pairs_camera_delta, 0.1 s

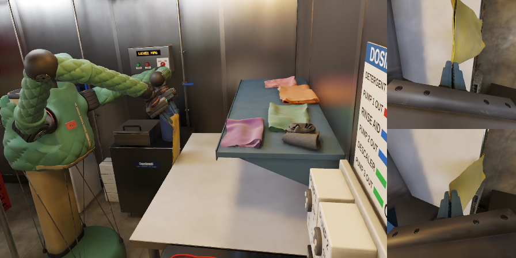R -122 -36 1619, 58 73 36, -82 54 21, 3. L -100 -94 1740, 49 87 -2, -73 42 53, 3. Base. Camera 1646, -8 -94 -34

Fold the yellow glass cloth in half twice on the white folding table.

R: position x=+29 y=+8 z=-7 rotation rx=+0.3 ry=-0.5 rz=+1.2 grip=-3 | L: position x=+29 y=+6 z=-7 rotation rx=+0.3 ry=-0.9 rz=+1.0 grip=+3 | base forward=+0 left=+0 turn_left=+0.0
